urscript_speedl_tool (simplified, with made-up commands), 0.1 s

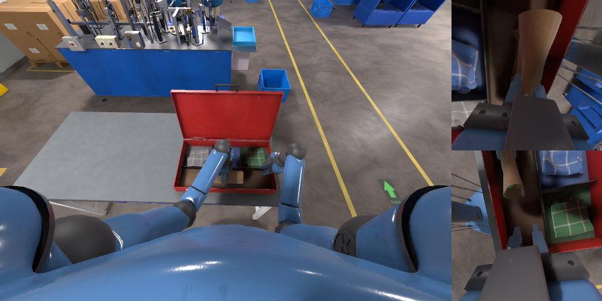R 199 734 334, -41 91 3, 3 -3 100, 25. L -11 790 319, 0 97 -25, -2 -25 -97, 25. Base. Head 0 58. Camera 1671, 0 85 53, 100 0 0

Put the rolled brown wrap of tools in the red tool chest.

right: speedl(in_tool([0.000, 0.000, 0.000, 0.00, 0.00, 0.00]), a=5)
right: rq_move(187)
left: speedl(in_tool([-0.002, -0.010, 0.036, -0.21, -0.03, 0.00]), a=5)
left: rq_move(210)
set_base([0.000, 0.000, 0.00])
set_head([0.00, 0.00])
